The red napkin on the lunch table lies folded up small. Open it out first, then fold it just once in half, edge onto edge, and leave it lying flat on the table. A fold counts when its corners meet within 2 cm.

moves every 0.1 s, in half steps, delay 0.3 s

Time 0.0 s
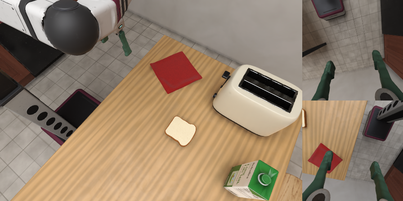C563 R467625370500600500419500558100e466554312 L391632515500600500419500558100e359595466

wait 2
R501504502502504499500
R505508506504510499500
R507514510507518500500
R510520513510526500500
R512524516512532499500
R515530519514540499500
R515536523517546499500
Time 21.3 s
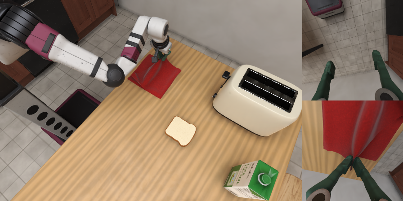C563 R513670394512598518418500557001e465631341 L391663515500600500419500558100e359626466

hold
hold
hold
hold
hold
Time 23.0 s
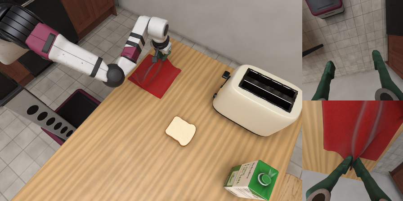C563 R513670394512598518418500557001e465631341 L391663515500600500419500558100e359626466

hold
hold
hold
hold
hold
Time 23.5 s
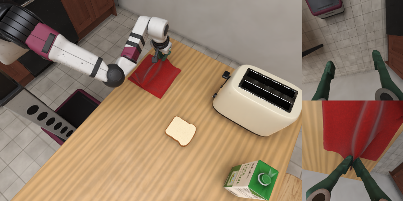C563 R513670394512598518418500557001e465631341 L391663515500600500419500558100e359626466

hold
hold
hold
hold
hold
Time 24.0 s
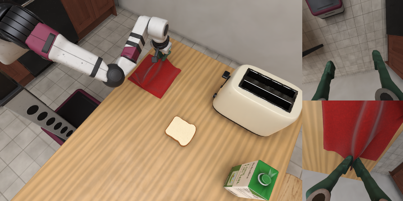C563 R513670394512598518418500557001e465631341 L391663515500600500419500558100e359626466

hold
hold
hold
hold
hold
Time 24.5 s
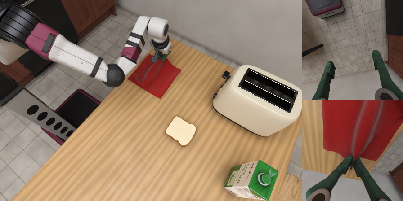C563 R513670394512598518418500557001e465631341 L391663515500600500419500558100e359626466

hold
hold
hold
hold
hold
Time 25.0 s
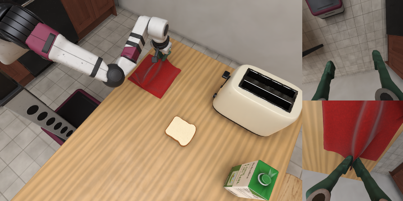C563 R513670394512598518418500557001e465631341 L391663515500600500419500558100e359626466

hold
R524484482494502502500
R549468465487504503500
R561466458485504504500
R563474457484504502500
R563484454490506497500
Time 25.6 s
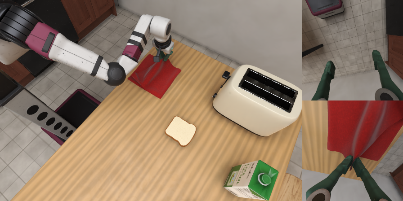C563 R517667391511598514418501558001e466630342 L391663515500600500419500558100e359626466

R563490454496508491500
R565494453499506488500
R566496452499506488500
R568502453499506483500
R568508453499504476500
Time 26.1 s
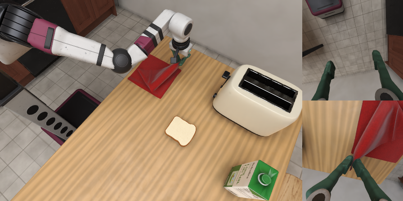C563 R534662379512599505422506562001e473620349 L391663515500600500419500558100e359626466

R565518453499502473500
R562526455500502470500
R556532462500500467500
R549536468499496466500
R541540474500494464500
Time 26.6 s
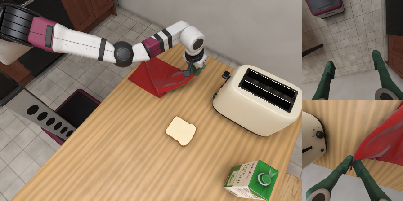C563 R552665366529595505426519565001e475615352 L391663515500600500419500558100e359626466

R533540477500494467500
R519526485500498480500
R506508495500500490500
hold
hold
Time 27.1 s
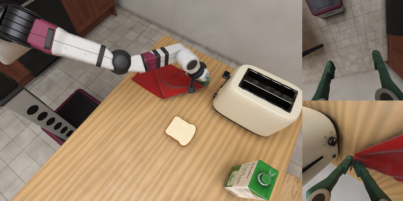C563 R563675358555583507432539562001e472621349 L391663515500600500419500558100e359626466

hold
R500502500
hold
hold
hold
hold
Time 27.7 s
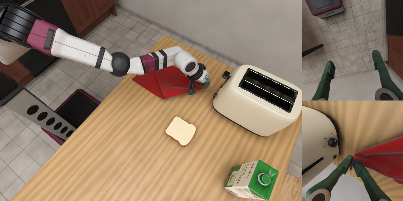C563 R563675358557582507433541562001e471623348 L391663515500600500419500558100e359626466

hold
hold
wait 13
R500498500500500500528
hold
R500500500
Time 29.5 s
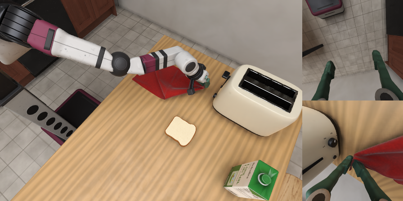C563 R564675358557582507433541562001e471623348 L391663515500600500419500558100e359626466

hold
hold
hold
hold
hold
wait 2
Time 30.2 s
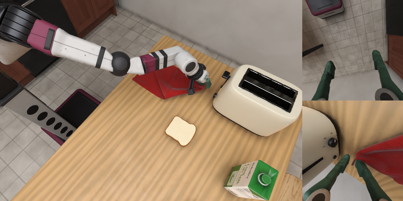C563 R564675358557582507433541562026e471623348 L391663515500600500419500558100e359626466

R490464503499500516515
R478434507496500531500
R467444513493492533500
R457474520493484530500
R451488528493480530500
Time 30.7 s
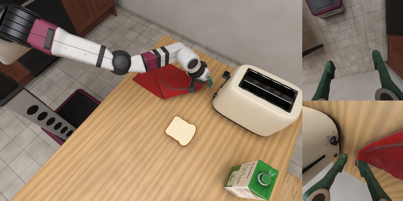C563 R562670359551586506431536562030e472621348 L392663515500600500419500558100e359626466

R444492532493478530500
R435492537492476529500
R431494538492476529500
R429496539493478530500
R430496541493478528500
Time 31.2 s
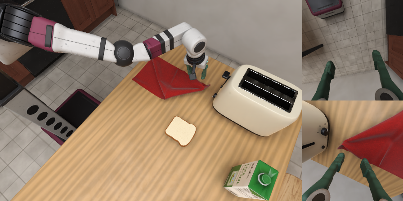C563 R549664366524597506414518547045e475614352 L391663515500600500419500558100e359626466

R429500542496474521500
R428504540501470514500
R425508540503468508500
R422512539507466502500
R420520541508464501500
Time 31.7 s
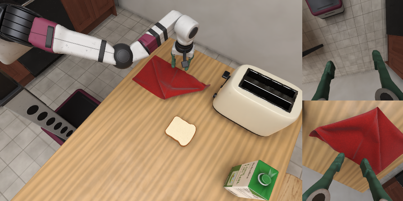C563 R531664377501600502403501525045e474617352 L391663515500600500419500558100e359626466

R420526541508464501500
R420530541508464501500
R425530537508466501500
R453520521507480502500
R485508507504492502500
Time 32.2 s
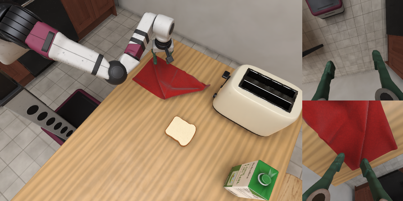C563 R510668388500600508400500492045e467627342 L391663515500600500419500558100e359626466

R498502501501498502500
hold
R500502503
R502516506
R506532508
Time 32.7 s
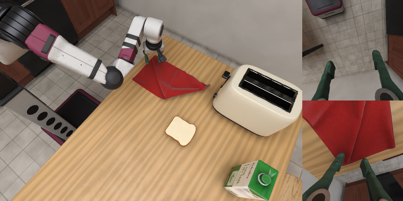C563 R502672392498599511402500480045e463633340 L391663515500600500419500558100e359626466

R507540510
R507538510
R503524508
hold
hold
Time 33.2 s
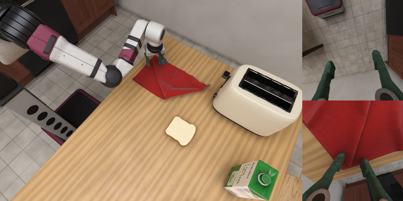C563 R503679394497599511402499480045e461636344 L391663515500600500419500558100e359626466

hold
hold
R500504500
R500508500
R500508500
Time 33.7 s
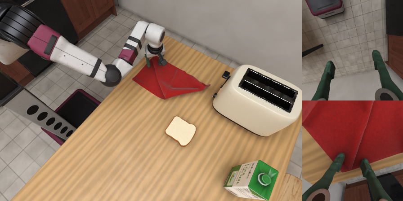C563 R503681394498599511402500480045e460638346 L391663515500600500419500558100e359626466

R500508500
R500510500
R500500500
hold
hold
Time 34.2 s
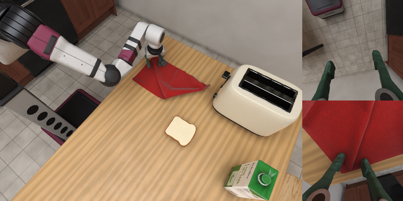C563 R503682394498599511402501480045e460638347 L391663515500600500419500558100e359626466

hold
hold
hold
R502502499
R499502498
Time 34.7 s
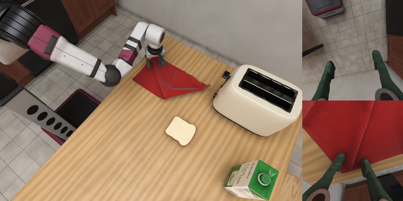C563 R503682394498599511402500480044e460638346 L391663515500600500419500558100e359626466

R489502498
R476502498
R469502499
R468502497
R472502499
R477502500
R487502500
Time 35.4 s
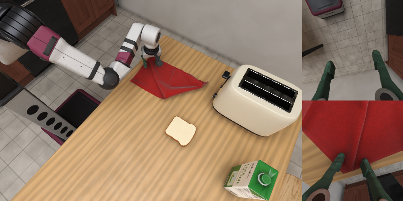C563 R498682394498599511402501480045e458640344 L391663515500600500419500558100e359626466

R496500498
hold
R500500500
hold
R500500500500500500490
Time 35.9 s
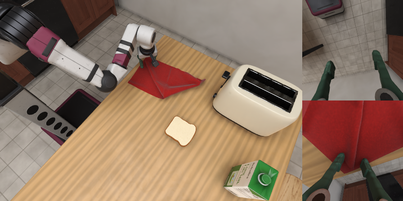C563 R494682394498599511402500480045e455642342 L391663515500600500419500558100e359626466

R500500500500500500460
R500500500500500500460
R500500500500500500460
R500500500500500500460
R500500500500500500464
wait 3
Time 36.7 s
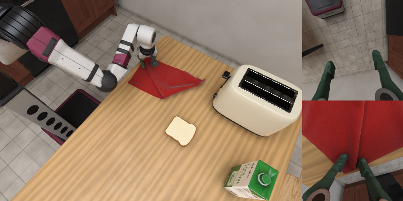C563 R494682394498599511402500480027e456641342 L391663515500600500419500558100e359626466

hold
hold
hold
hold
hold
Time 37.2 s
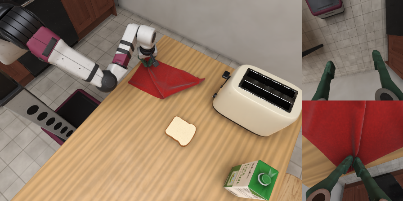C563 R494682394498599511402500480002e456641342 L391663515500600500419500558100e359626466

hold
hold
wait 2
R499480496
R501458492
R504440482
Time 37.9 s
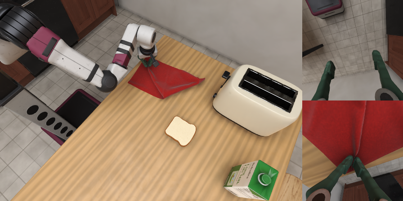C563 R494682394498599511402500480001e456641342 L391663515500600500419500558100e359626466

R505434476
R501456484
hold
R500498500
hold
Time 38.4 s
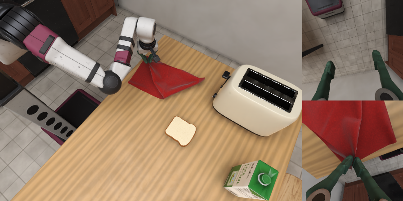C563 R495669390499599511402501480001e462632335 L391663515500600500419500558100e359626466

R500500500
hold
hold
hold
hold
hold
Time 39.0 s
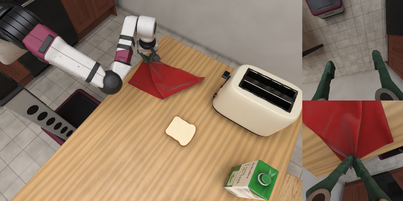C563 R495668390498599511402500480001e463630333 L391663515500600500419500558100e359626466

hold
hold
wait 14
R507468480494500499500
R515434461488502497500
R517426449485504497500
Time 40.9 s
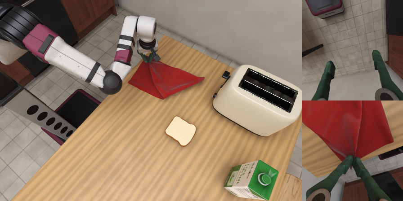C563 R495668390498599511402500480001e463630334 L391663515500600500419500558100e359626466

R519430445484504499500
R522436440483504501500
R526440435484502502500
R527446434485502504500
R528450431486504505500
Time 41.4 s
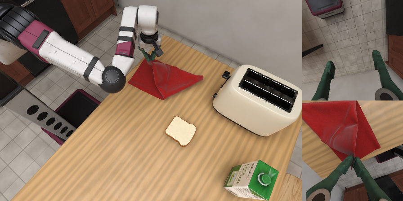C563 R499654379500600501402501482001e469613326 L391663515500600500419500558100e359626466

R529458425488504507500
R529466423486502508500
R526478419489502508500
R526488415494504509500
R524494413497502510500
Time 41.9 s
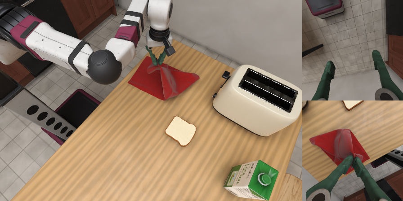C563 R506639360496599488401494485001e470588318 L391663515500600500419500558100e359626466

R523496415499502508500
R518498415500502510500
R516502415502502509500
R513514415502502503500
R510526417504500499500
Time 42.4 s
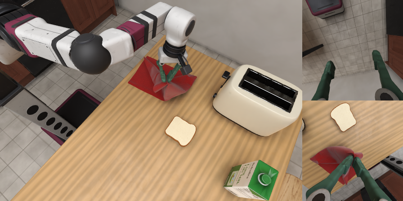C563 R513636337487598484402484488001e467574316 L391663515500600500419500558100e359626466

R506538422508500497500
R507548427506500495500
R507556430505500494500
R506560432506500491500
R506564435506500488500
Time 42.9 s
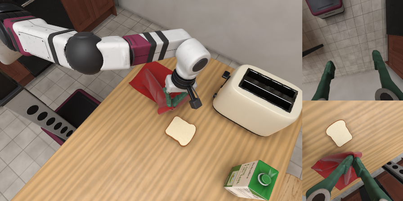C563 R517641315484598490402482488001e465573315 L391663515500600500419500558100e359626466

R505566441505498486500
R506572448502498483500
R506576455502498483500
R505582461502496483500
R503580470502496483500
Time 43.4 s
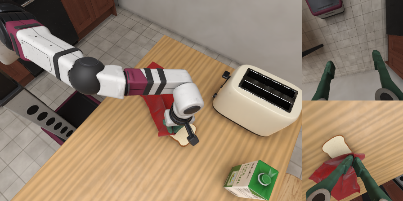C563 R518657296492600496401492487002e463586308 L391663515500600500419500558100e359626466

R501550484
R500518497
hold
hold
hold
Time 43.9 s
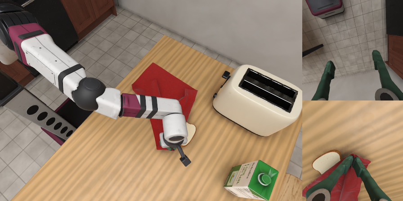C563 R519676286506600498401505484001e459601305 L392663515500600500419500558100e359626466

R500502500
hold
hold
hold
hold
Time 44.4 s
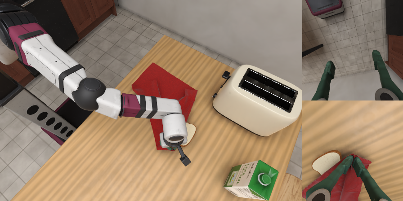C563 R519676287506600498401505484001e460601306 L391663515500600500419500558100e359626466

hold
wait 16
R500504500
R500508500500500500533
R500506500
hold
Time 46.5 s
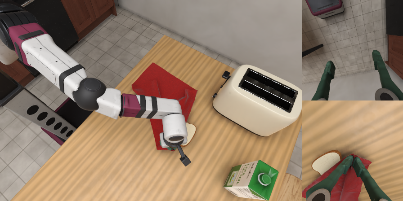C563 R519677287506600498401505484001e460601306 L391663515500600500419500558100e359626466

hold
hold
hold
hold
hold
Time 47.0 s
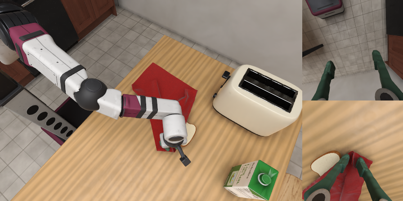C563 R519678287506600498401505484024e460603306 L391663515500600500419500558100e359626466

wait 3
R500496500 L500496500
R500484500e499484498 L500484500e500484500
R500468500e499466498 L500466500e500466500
R499454498e499452498 L498454501e500456500
R497446500e499446496 L497448500e500454503
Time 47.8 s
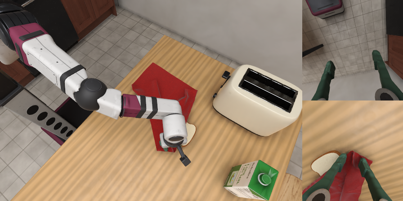C563 R519677287506600498401505484035e460602306 L391662515500600500419500558100e359626466

R500450500e500450497 L499452498e500456500
R501458502e500458500 L500458500e500458500
R500464500e500462500 L500462500e500460500
R500466500e500464500 L500466500e500462500
R498474501e501474504 L500476500e500466497
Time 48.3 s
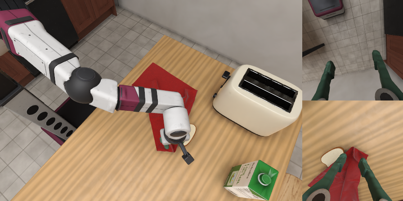C563 R519663287506600498401505484035e460588306 L391648515500600500419500558100e359613467

L500490500
hold
L500500500
hold
hold
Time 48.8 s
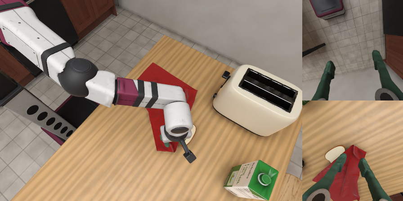C563 R519658287506600498401505484035e460582306 L391643515500600500419500558100e359606466

R485496524504514505525
R470494550507528512500
R463494561505532516500
R465496562505532516500
R466498561507532515500
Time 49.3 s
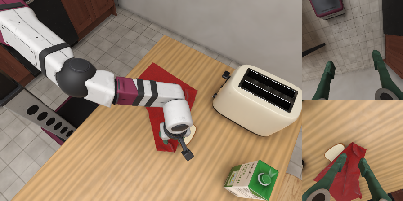C563 R517657290503600499400503491035e459581305 L391643515500600500419500558100e359607466

R466498561508532517500
R466498561508532517500
R466498561508532517500
R465498560507532515500
R468498560504530512500
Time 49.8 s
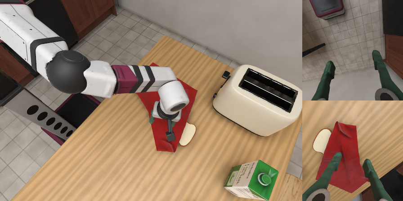C563 R508657307489599506403488522060e459574303 L391643515500600500419500558100e359607466

R469500559499532506500
R470504556493534500500
R470506556490534497500
R471508555490534497500
R470514553489534498500
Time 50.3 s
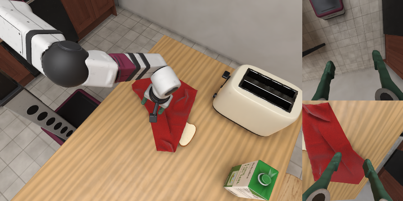C563 R499657324483598512416479550060e459568304 L391643515500600500419500558100e359607466

R471518555490534497500
R471518555490534497500
R471520555490534497500
R473522553490534497500
R473524553489534496500
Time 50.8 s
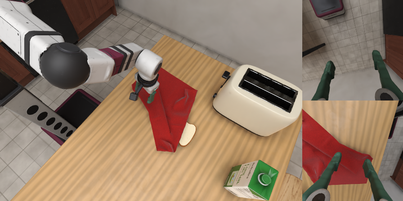C563 R491660339488599506436488575060e458568303 L391643515500600500419500558100e359607466

R471524555489534496500
R473524551490532497500
R483514531494520499500
R494504509497506500500
hold
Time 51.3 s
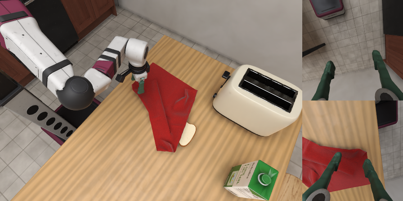C563 R483667354492600499463498593060e452596304 L391643515500600500419500558100e359607466

hold
R500500500
hold
R506506508502502499460
R522516519502508496460
R529524525502510493460
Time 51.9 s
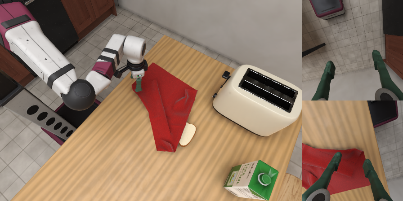C563 R482668356492600497468500595060e450605308 L391643515500600500419500558100e359607466

R532528529501510492500
R532526529503510490460
R532526529503512490464
R524520522501510492500
R512508509
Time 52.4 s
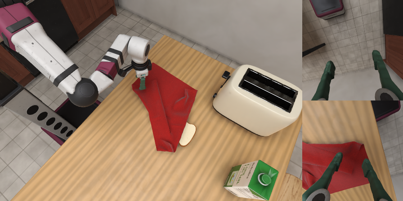C563 R488673361496600499475500597050e449614315 L391643515500600500419500558100e359607466

hold
hold
R500500500
hold
hold
